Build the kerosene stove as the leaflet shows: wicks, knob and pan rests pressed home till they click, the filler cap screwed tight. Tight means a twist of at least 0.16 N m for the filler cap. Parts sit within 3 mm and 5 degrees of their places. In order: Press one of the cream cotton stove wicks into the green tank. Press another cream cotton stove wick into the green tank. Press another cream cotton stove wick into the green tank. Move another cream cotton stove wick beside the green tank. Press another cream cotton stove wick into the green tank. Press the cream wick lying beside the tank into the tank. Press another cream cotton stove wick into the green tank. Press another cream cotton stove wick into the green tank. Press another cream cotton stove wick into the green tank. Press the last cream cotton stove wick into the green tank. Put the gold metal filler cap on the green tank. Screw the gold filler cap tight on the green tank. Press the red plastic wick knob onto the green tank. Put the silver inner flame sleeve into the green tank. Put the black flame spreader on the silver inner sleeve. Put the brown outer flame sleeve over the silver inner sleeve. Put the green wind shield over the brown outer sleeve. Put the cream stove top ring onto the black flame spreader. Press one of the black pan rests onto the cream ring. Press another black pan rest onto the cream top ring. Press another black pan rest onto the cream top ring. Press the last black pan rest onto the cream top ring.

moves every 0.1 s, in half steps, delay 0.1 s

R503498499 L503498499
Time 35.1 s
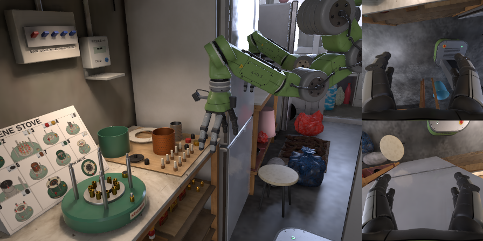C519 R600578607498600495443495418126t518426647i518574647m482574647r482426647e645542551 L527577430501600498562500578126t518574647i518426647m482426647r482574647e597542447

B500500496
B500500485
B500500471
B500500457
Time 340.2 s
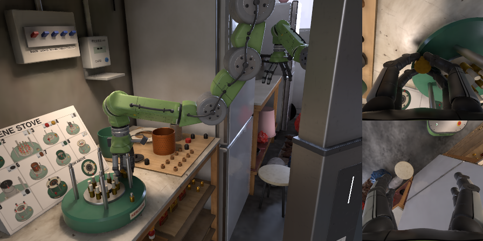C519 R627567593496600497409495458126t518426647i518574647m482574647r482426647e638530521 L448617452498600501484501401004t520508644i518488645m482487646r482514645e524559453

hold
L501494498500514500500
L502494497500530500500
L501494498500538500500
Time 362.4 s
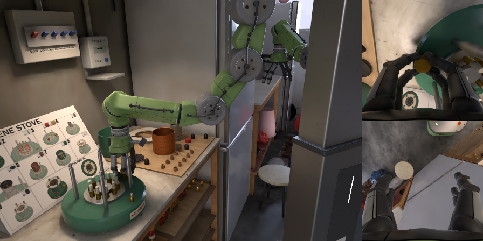C519 R627567592496600497409495458126t518426647i518574647m482574647r482426647e638530521 L447617452498600501470501405006t521509645i518487645m482489645r482512646e524560453

hold
L504498498500508500500
L504498498500516500500
L503498499500518500500
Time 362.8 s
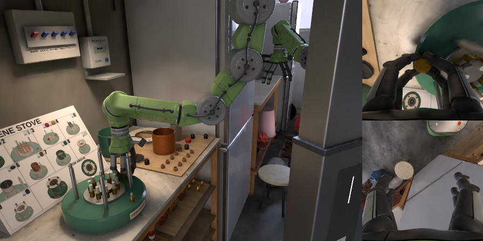C519 R627567592496600497409495458126t518426647i518574647m482574647r482426647e638530521 L447617452498600501465501406005t521509645i518487645m482489645r482512646e524560453

L503498499500516500500
L501498498500512500500
hold
hold
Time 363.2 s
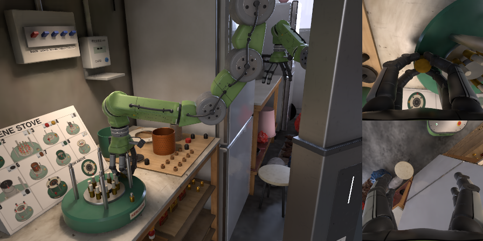C519 R627567593496600497409495458126t518426647i518574647m482574647r482426647e638530521 L447617452499600502459501409006t521509645i518487645m482489645r482512646e523559453

Lt498488494i500520491m500517492r500479490
Lt499496498i500507497m500506497r500492497
Lt500501500i500499500m500499500r500501500
Lt500501500m500499500r500501500
Lt499502500i500499500m500499500r500501500
Lt499502500i500499500m500499500r500502500
Lt498508500i500495500m500495500r500505500
Lt498515501i500489500m500488500r500511500
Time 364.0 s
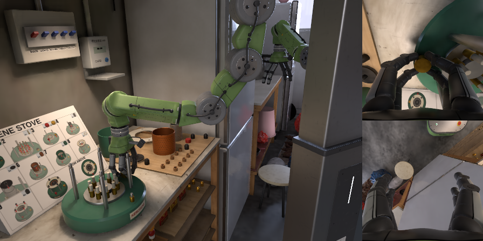C519 R627567593496600497409495458126t518426647i518574647m482574647r482426647e638530521 L447617452499600502458501409014t521513645i518483646m482485646r482517646e524559453

Lt498516501i500489500m500487500r500512500
Lt498508501i500495501m500492501r500506500
L503498499t499501501i500500501m500498501
Lm500501501
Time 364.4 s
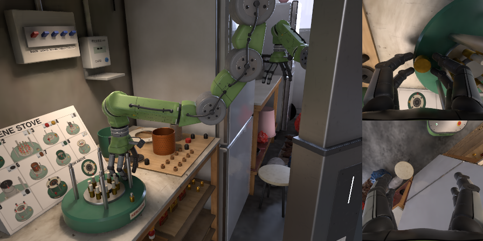C519 R627567592496600497409495458126t518426647i518574647m482574647r482426647e638530521 L447617452499600502458501409037t519527646i518474646m482473646r482526646e524559453

L503494499t500498500
L503486499
L503476499
L503468499
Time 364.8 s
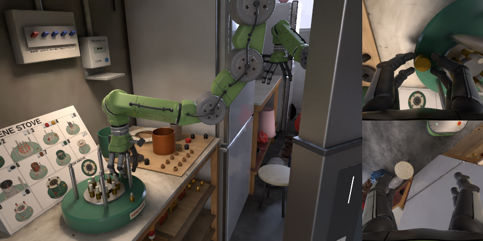C519 R627567592496600497409495458126t518426647i518574647m482574647r482426647e638530521 L447614452498600502458501409034t519525646i518475647m482475647r482526646e524559453

L501464498
L500474500
hold
hold
